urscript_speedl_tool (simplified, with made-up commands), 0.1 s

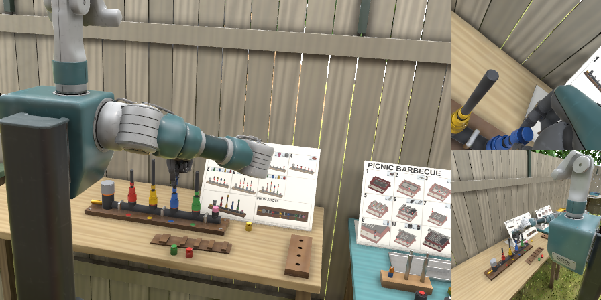R -145 586 1466, -1 100 -1, 22 1 97, 6, tips 15 32 124, 15 61 125, 6 45 62, -10 43 56, -22 42 51. Base. Camera 745, 2 30 95, 100 -5 0

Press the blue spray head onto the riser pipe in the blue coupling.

speedl(in_tool([0.000, 0.000, 0.000, 0.00, 0.00, 0.00]), a=5)
rq_move(255)
set_thumb([0.000, 0.000, 0.000])
set_index([0.000, 0.000, 0.000])
set_middle([0.000, 0.000, 0.000])
set_ring([0.000, 0.000, 0.000])
set_little([0.000, 0.000, 0.000])
set_base([0.000, 0.000, 0.00])
